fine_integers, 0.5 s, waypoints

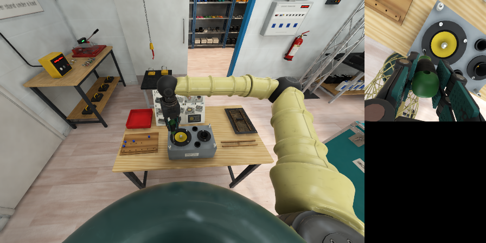R 554 9 314, 0 -1 -100, 22 -97 1, 31. Base. Head -5 48. Camera 129 -8 808, 67 -6 -74, -9 -100 0
55355,884,31387,31109,3530,33,3067,0,0,0,-873,8380

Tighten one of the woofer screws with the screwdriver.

55156,901,31187,28902,-12132,-36,0,1,3,2,-862,8383
